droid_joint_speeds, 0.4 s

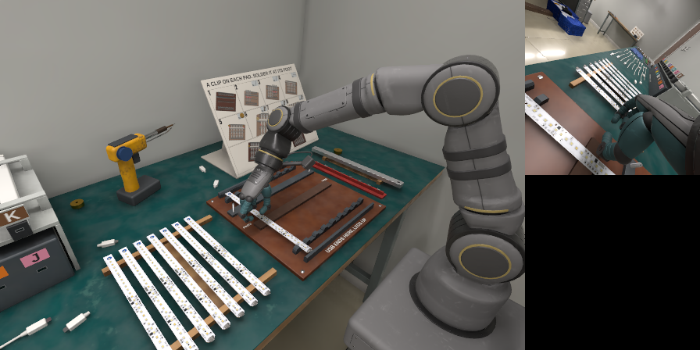R joints -13 18 -1 101 43 64 -98, 426 193 39, -7 0 -100, -1 100 0, 11, tips 15 23 90, 14 56 92, 5 37 57. Torso joints 378. Base. Camera 61 520 450, 62 -59 -52, -68 -74 2

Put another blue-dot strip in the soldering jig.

[-0.28, 0.12, 0.16, -0.10, -0.04, -0.38, 0.27, 0.87, 0.000, 0.000, 0.000, 0.000, 0.000, 0.000, 0.000, -0.003, 0.006, 0.000, 0.000, 0.000, 0.000]
